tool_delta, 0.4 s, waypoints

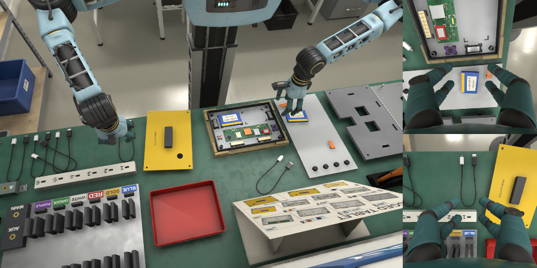R -235 690 397, -5 97 24, 98 0 21, 31, tips 19 -24 131, 19 24 131, -19 24 131, -19 -24 131. L 359 730 575, -1 100 0, -11 0 99, 60, tips 19 38 131, 19 -38 131, -19 -38 131, -19 38 131. Base. Camera 1631, 4 86 51, 100 -5 0

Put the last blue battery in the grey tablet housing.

R500500500t500500500i500500500m500500500r500500500 L424500524499499504501t500501500i500500500m500500500r500500500 B500500500
